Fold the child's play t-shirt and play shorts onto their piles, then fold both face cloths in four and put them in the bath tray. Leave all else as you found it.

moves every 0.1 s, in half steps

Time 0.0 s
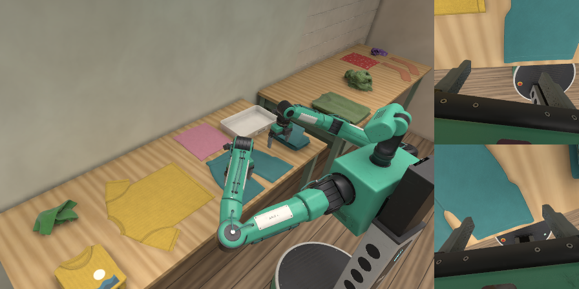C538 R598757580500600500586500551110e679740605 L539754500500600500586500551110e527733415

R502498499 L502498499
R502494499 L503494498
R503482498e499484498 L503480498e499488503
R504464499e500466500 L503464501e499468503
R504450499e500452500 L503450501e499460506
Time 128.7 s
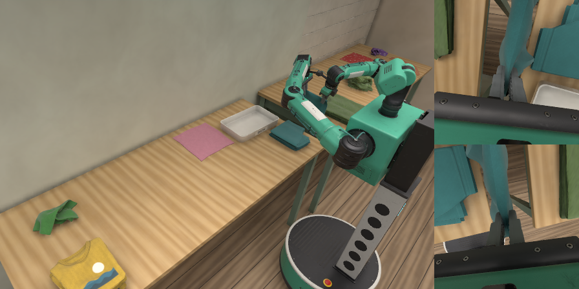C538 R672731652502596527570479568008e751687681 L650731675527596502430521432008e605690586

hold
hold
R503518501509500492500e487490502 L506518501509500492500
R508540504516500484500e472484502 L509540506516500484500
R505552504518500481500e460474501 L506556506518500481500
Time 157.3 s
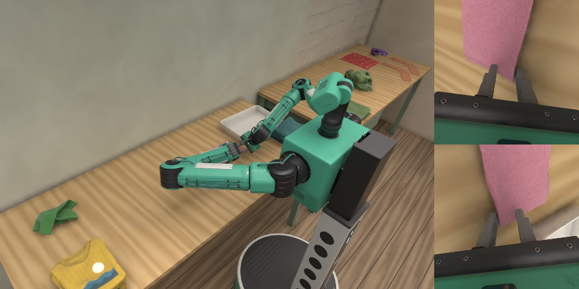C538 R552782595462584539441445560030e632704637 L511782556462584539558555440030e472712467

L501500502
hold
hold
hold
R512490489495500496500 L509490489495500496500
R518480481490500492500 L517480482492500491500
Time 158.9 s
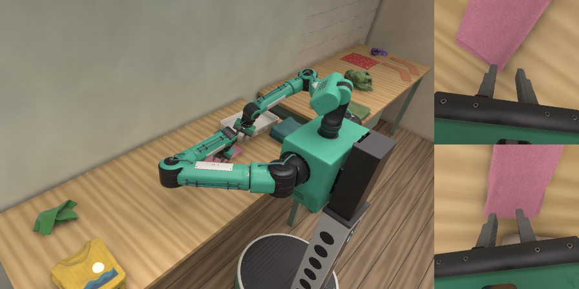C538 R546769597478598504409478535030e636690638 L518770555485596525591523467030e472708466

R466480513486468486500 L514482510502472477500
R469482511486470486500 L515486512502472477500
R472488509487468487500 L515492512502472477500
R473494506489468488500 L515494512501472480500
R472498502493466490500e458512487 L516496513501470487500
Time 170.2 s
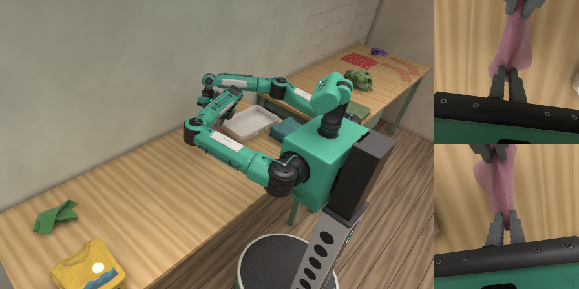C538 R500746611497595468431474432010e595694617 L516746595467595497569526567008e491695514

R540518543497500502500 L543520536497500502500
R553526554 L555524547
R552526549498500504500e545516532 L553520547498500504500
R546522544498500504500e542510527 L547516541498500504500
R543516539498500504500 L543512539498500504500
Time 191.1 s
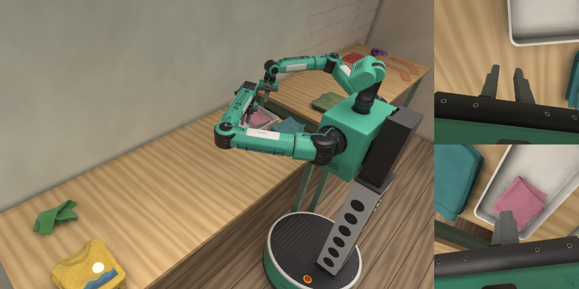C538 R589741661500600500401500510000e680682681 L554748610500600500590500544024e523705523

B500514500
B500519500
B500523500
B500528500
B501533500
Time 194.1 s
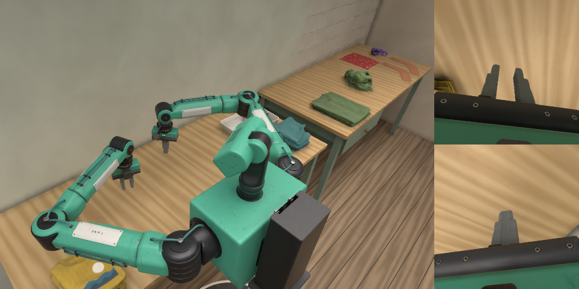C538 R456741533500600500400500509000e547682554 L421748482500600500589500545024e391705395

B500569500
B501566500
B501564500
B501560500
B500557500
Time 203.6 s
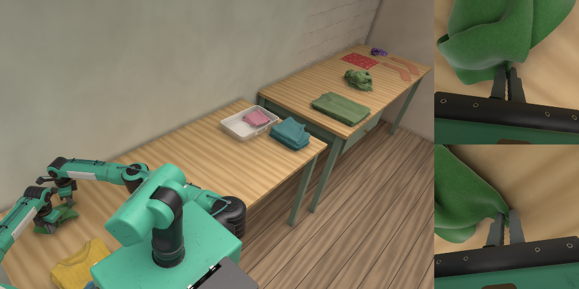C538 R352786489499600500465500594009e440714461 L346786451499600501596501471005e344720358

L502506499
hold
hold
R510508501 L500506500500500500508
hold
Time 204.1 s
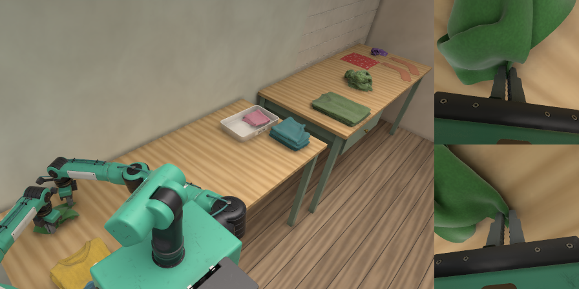C538 R352786489499600500465500594009e440714462 L346786451500600501596500471005e344721358

R508510502502500499497
hold
R507508500
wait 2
L501506502
hold
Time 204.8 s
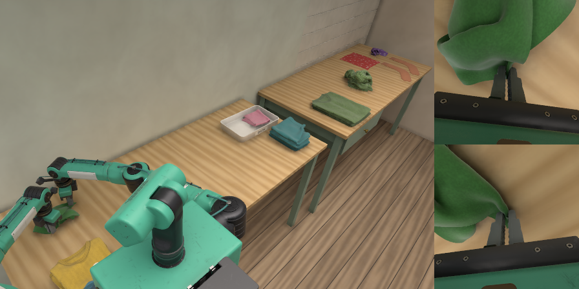C538 R352786489499600500465500594007e440714462 L346786451500600501596501471005e344721358

hold
R507508500
hold
R509508499
L500506500
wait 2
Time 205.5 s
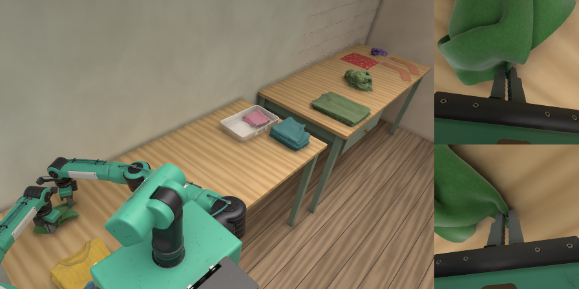C538 R352786489499600500465499594007e441714463 L346786452500600501596500471005e344721359

R507490500499500498497 L499492498497500499492
R507474500e501482502 L498476497
R508458497 L499460498500500500500
R510448493 L502450499
R512444492500496500500 L499448496500504500500
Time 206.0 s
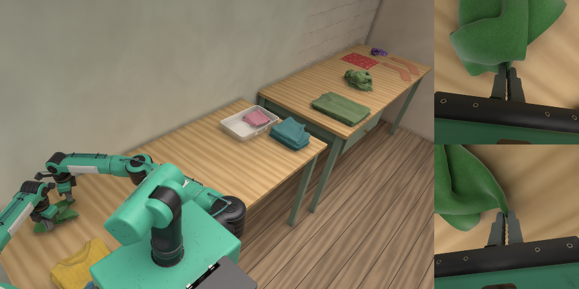C538 R353779489500600500465500594006e443708467 L345780451500600500596500471004e343718358

R511444495500492500500 L495448496500510500500
R510444493500490500500 L486444493500514500500
R512444489500488500500 L481440486500516500500
R512440485500486500500e507466510 L474434479500518500500e489464488
R511436481500486500500e504464507 L472432476500518500500
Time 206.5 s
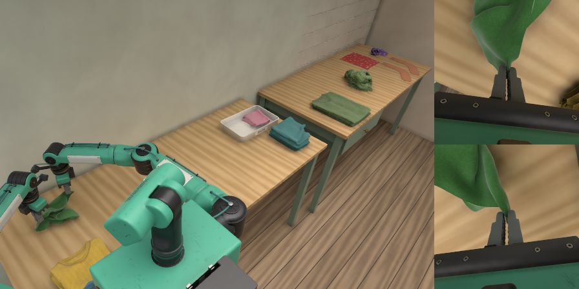C538 R355763486500600501455499589006e447699473 L340763448500600500591500458004e340710355

R510436479500486500500e505464504 L470430477500518500500
R513436479498486501500 L468430478498516501500
R511434481497486499500 L470430479498516501500
R512432482499486498500 L473430477500516500500
R511430481500488500500 L475432473500516500500
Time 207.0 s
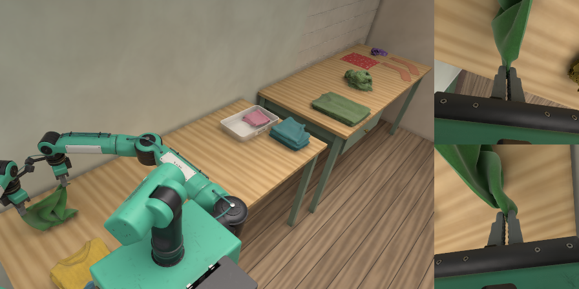C538 R357746481500600500444500583006e450689476 L331745442500600500584500445004e338701350

R512430478500488500500 L478430474500516500500
R509430477500488500500e499466491 L480432477498516501500
R508430476500486500500e497464488 L478432478498516501500
R504430473500488500500e493466483 L475430481500514500500
R503430472500488500500e487470480 L473426482500514500500
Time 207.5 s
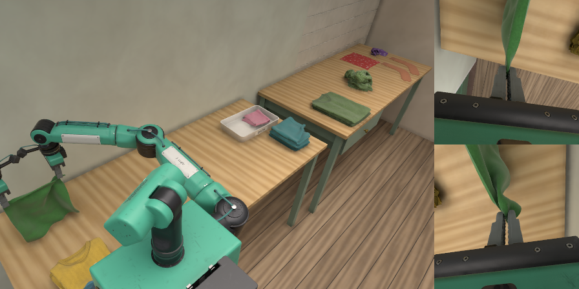C538 R358728475500600500436499576006e452679475 L325727436500600500576500435004e337693346

R501424473500488500500e487468477 L471424481500516500500
R504424478500488500500e490468478 L473430482500514500500
R506450487500492500500 L484454487499508503500
L496482493499504503500
hold
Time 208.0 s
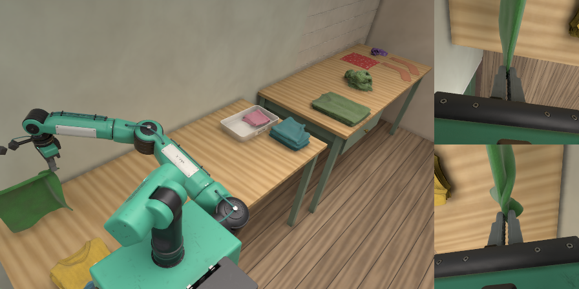C538 R358715471499600500430499571006e451672472 L320716433500600500570500428004e337687345

L501500502
hold
hold
hold
hold
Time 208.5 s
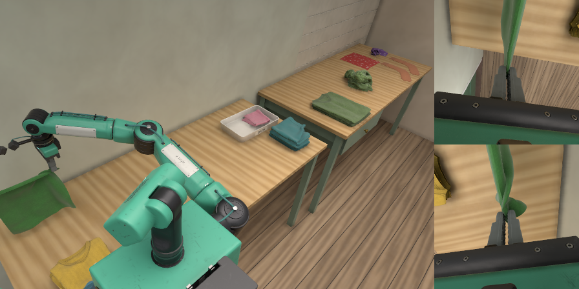C538 R358716471499600500430499571006e451672472 L320716433500600500570500428004e338687345

hold
hold
hold
hold
hold
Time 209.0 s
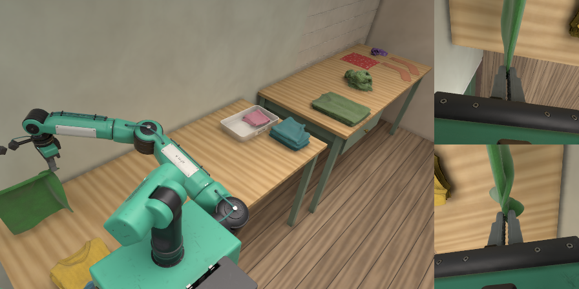C538 R358716471499600500430500571006e451672472 L320716433500600500570500428004e338687345

hold
hold
hold
B500498500
B500493500
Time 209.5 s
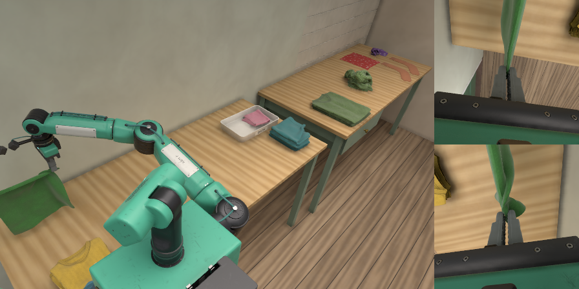C538 R358716471499600500430500571006e451672472 L320716434500600500570500428004e338687345

B500487500
B500481500
B500476500
B500471500
B500466500
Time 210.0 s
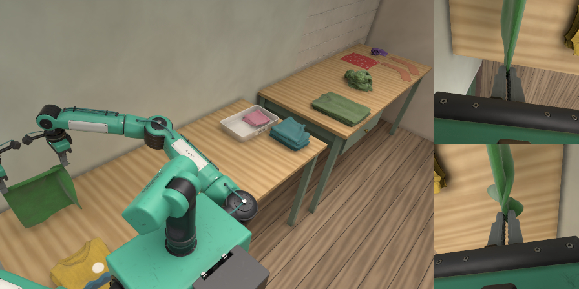C538 R366716480499600500430500572006e459672480 L328716442500600500570500428004e345687353

B500461500
B500456500
B499452500
B499447500
B500443500
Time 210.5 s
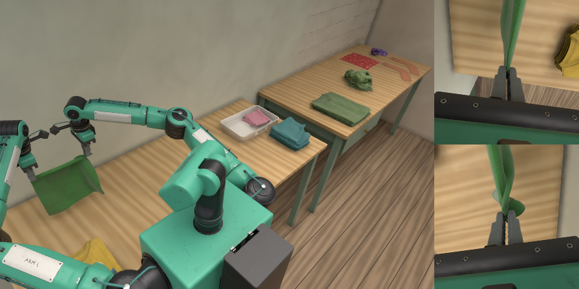C538 R382716495499600500430500571006e476672496 L344716457500600500570500428004e362687369

B500439500
B500436500
B499433500
B499431500
B500429500
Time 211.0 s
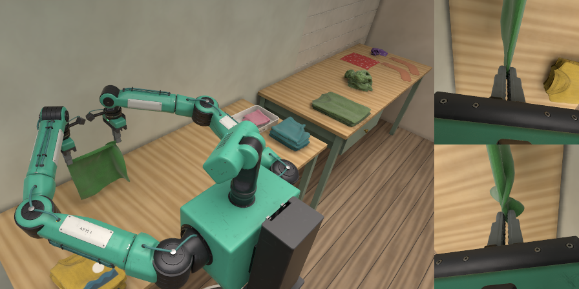C538 R406716519499600500430500571006e500672520 L368716481500600500570500428004e387687393

B500427500
B500424500
B499424500
B500423500
B500423500
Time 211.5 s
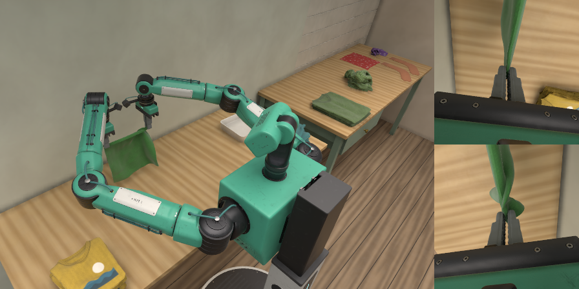C538 R435716546499600500430500572006e528672547 L397716509500600500570500428004e415687420

B500423500
B499423499
B499424500
B499425500
B500427500
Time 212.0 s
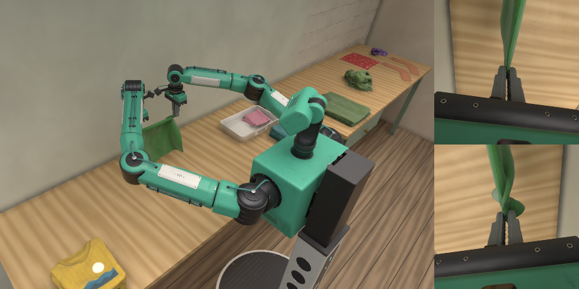C538 R464716574499600500430500572006e557672575 L426716537500600500570500428004e443687448

B500429500
B500431500
B499435500
B500437500
B500440500
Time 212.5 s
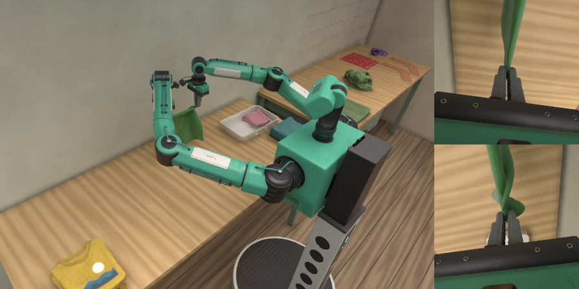C538 R491716601499600500430499572006e582672600 L453716564500600500570500428004e469687473

B500445500
B499449500
B500453500
B500457500
B500462500
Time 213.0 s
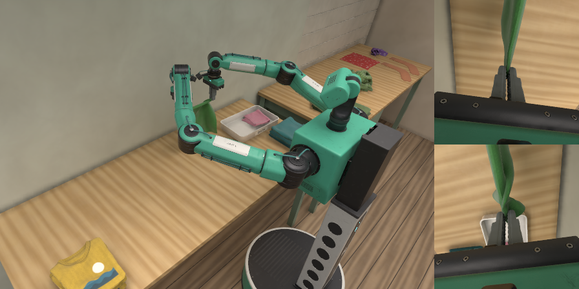C538 R509716619499600500430499572006e601672618 L471716582500600500570500428004e487687492

B499467500
B500473500
B500477500
B500483500
B500489500
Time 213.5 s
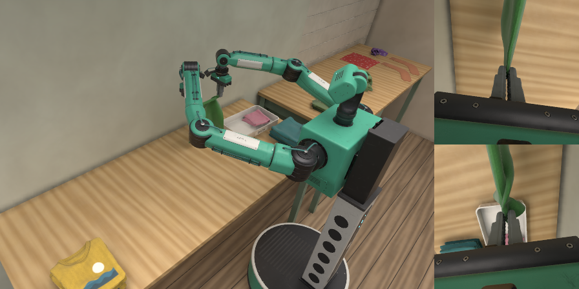C538 R518716628499600500430500572006e611672628 L480716590500600500570500428004e497687501

B500494500
hold
hold
hold
hold
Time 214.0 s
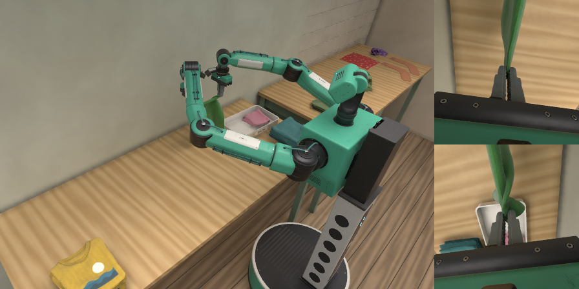C538 R519716628499600500430500572006e612672629 L481716591500600500570500428004e499687502

hold
R504498499
R504498499
hold
hold
hold
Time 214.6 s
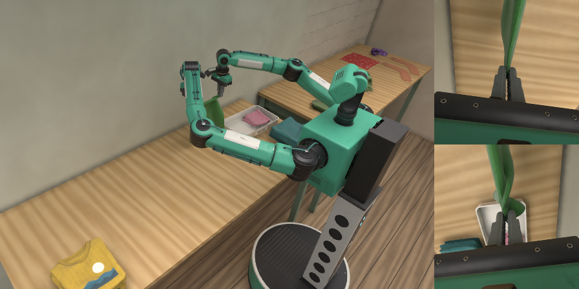C538 R518716628499600500430499572006e612672629 L481716591500600500570500428004e499687502

hold
hold
R507518486501500502500 L503520483501500502500
R511538469 L501540466502500503500
R513550458504500502500 L503550455502500503500
R517548457504500502500 L508546451502500503500
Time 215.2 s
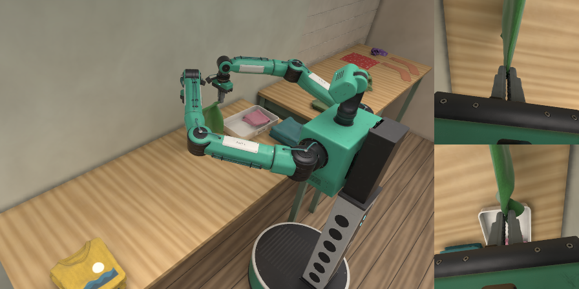C538 R520724621498600502430497572006e613675632 L481724584498600502570503428004e496691495

R523548458504500502500 L516546451503500505500
R527546458502500503500e513510516 L521546452503500505500
R534544453505500504500 L528544448503500505500
R540540452505500504500 L531542446503500505500
R544542451505500504500 L537542447503500505500e498516439
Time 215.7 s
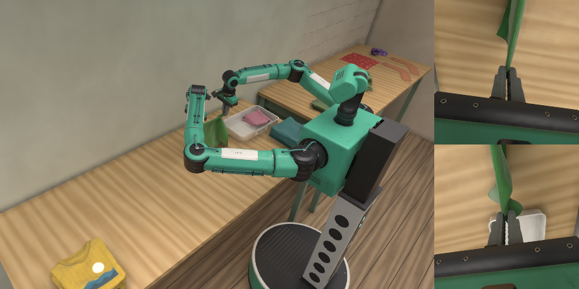C538 R527735609494600506430492571006e618677637 L487736572494600506570508429004e494699478

R545546456505500504500 L539544450503500505500
R547548459505500504500 L540542452503500505500
R546546457504500502500 L543542452503500505500
R546544457504500502500e504510507 L543542452503500505500
R544542458504500502500e503508505 L544542451503500505500
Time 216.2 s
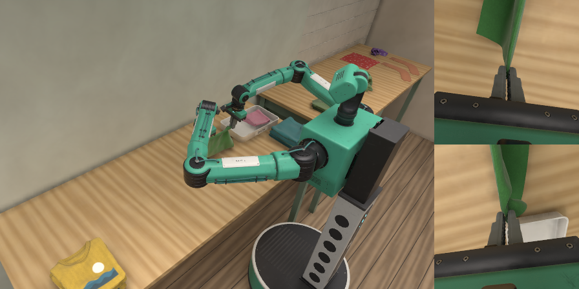C538 R536746598490599509430487571006e621680640 L497747561491599510569513429004e495703463

R546544460505500504500e502508503 L544542451503500505500
R549546458505502504500 L545544456503500505500
R547544459504502502500 L543544457503500505500
R544538461503500501500 L543542457
R545538463503500501500 L543540457502500503500
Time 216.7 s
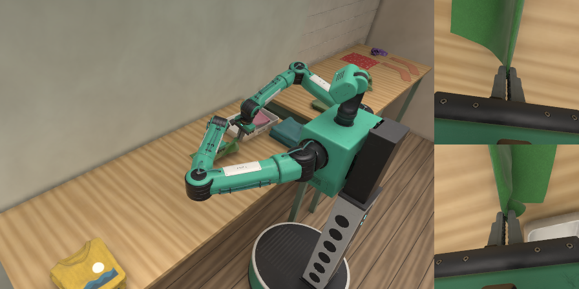C538 R548758587487598513431482570006e622682641 L509759549487598513568518429004e498707451

R545538463503500501500 L542538458
R544536461503500501500 L540534459502500503500
R542534462504500502500e488510493 L537530461
R541532463e488508493 L535528462
R542528465e487512492 L535526462
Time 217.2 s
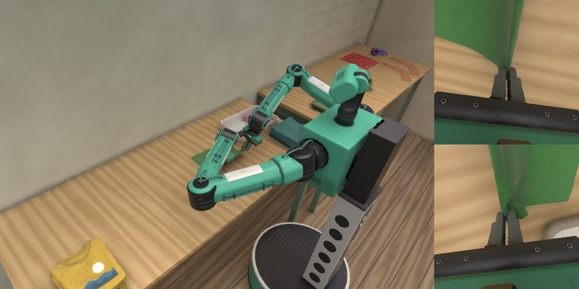C538 R558767577485598515432479570006e619685640 L519768539486598514568520430004e501709442

R542526465e488514493 L535524462
R538520467e490510492 L534518465
R538518467 L533516463e509500474
R535516470 L530512466
R524510482 L519504478
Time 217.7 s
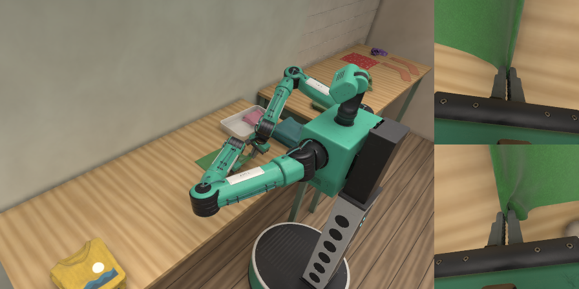C538 R566772568485598515432479570006e616687637 L527772530486598515568520430004e503710436

L508502490
R506500501
hold
hold
R500486507496502486500 L491482508491500494500
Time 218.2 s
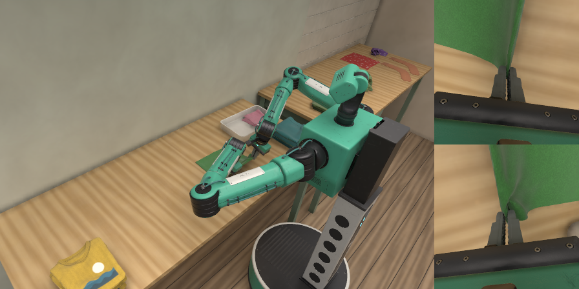C538 R566773568485598515432479570006e615688637 L527773530486598514568520430004e504710435

R493472514491504475500 L481466518483502485500
R485470524489504469500 L473462528478502481500
R483474528488504467500 L471468532477502479500
R480478535486506468500 L468474535477502479500
R476482543486506468500 L464476540477502479500
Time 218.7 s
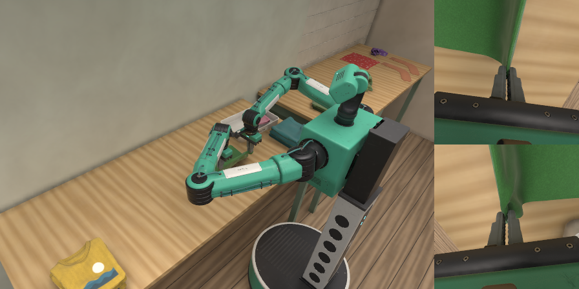C538 R561766574510599504432504573006e616688638 L521765537503600497568496427004e499709448

R473486547487506470500 L464484543477502479500
R473490547490506471500 L461492543478502481500
R472496548491508472500 L457500543480502484500
R472502548492506474500 L455506544483502485500e491504573
R472512548495506474500 L457512543483502485500e494506578
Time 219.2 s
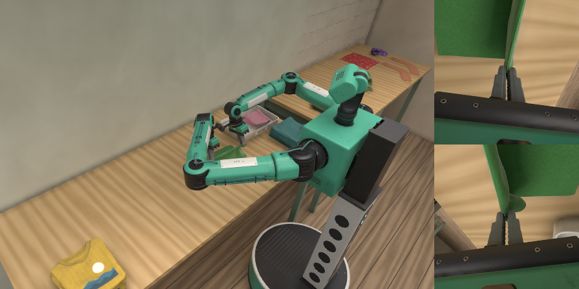C538 R552765586536593491442530576004e613694635 L509765551522595479563469429004e495710467

R473520547496506476500 L458514542484504487500e498508576
R472524540496506483500 L464520540488504489500e500510569
R475528538497504488500 L468528538490502492500
R478530536498504489497 L472532533491502494500
R482534534499504491500 L474534529494502494500
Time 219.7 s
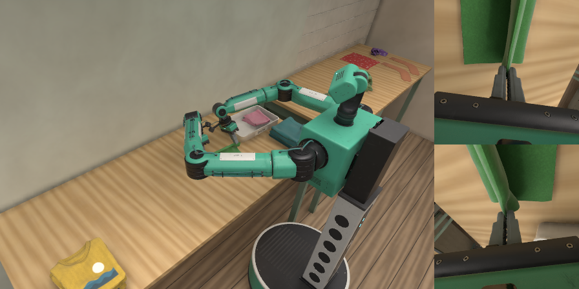C538 R544772596548586486450540577003e606702628 L500772561531590469558456431004e495713484

R484534527500502493500e479526468 L478534524496502498500
R488532522e477520469 L483532521497500499500
R489530519 L485530517
R491528518 L488530515
R496518512 L493518507
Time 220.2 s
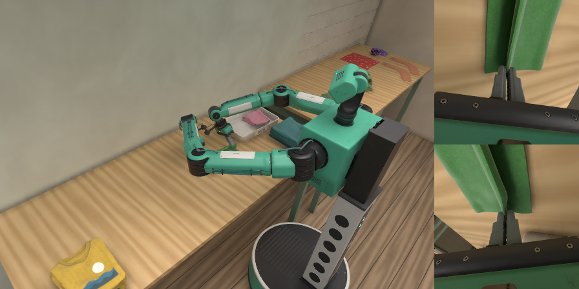C538 R540780602550585486452541577003e602708622 L496780566532589468557455432004e497717493

L498506501
hold
hold
hold
R505502504 L500502500
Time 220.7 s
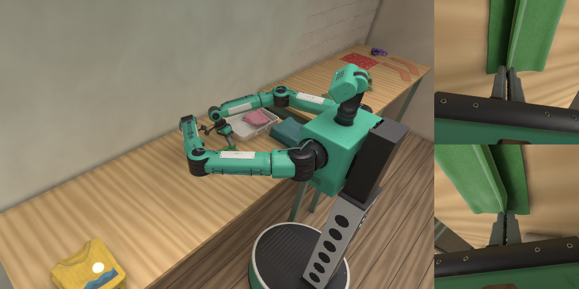C538 R540780602550585486452541577003e602708622 L496781566532589468557455431004e497717493

R503506505 L500506500
R503508505 L502508499
R504508502 L502506499
R504504502
hold
